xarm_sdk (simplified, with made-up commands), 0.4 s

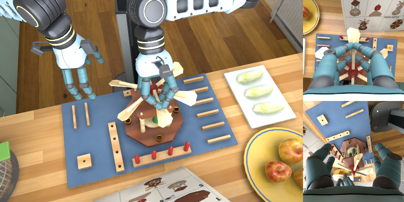R 509 -139 243, 3 18 -98, -99 14 0, 99, tips 19 -58 131, 19 58 131, -19 58 131, -19 -58 131. L 587 37 228, 48 9 -87, 23 -97 2, 0, tips 19 5 130, 19 -6 130, -19 -10 131, -19 10 131. Base. Camera 886 -4 738, -51 4 -86, 8 100 0
right.set_servo_cartesian([508.8, -139.4, 242.9, -179.9, 10.2, -98.2])
right.set_gripper_position(754)
right.move_thumb(18.9, -57.7, 130.7)
right.move_index(18.6, 57.6, 131.2)
right.move_middle(-18.6, 57.9, 131.2)
right.move_ring(-18.6, -58.1, 131.2)
left.set_servo_cartesian([587.3, 37.0, 228.4, 178.6, -29.4, 14.0])
left.set_gripper_position(0)
left.move_thumb(18.6, 5.3, 129.9)
left.move_index(18.6, -6.3, 130.3)
left.move_middle(-18.6, -9.5, 130.8)
left.move_ring(-18.6, 9.6, 131.3)
base.move(0.0, 0.0, 0.0)

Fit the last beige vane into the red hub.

right.set_servo_cartesian([508.7, -139.3, 242.9, -179.9, 10.2, -98.2])
right.set_gripper_position(752)
right.move_thumb(18.9, -57.8, 130.7)
right.move_index(18.6, 57.0, 131.2)
right.move_middle(-18.6, 57.5, 131.2)
right.move_ring(-18.6, -57.6, 131.2)
left.set_servo_cartesian([587.9, 36.9, 223.2, 178.5, -29.4, 14.0])
left.move_thumb(18.6, -0.7, 127.0)
left.move_index(18.6, 4.2, 125.1)
left.move_middle(-18.6, 2.2, 125.4)
left.move_ring(-18.6, -3.4, 125.6)
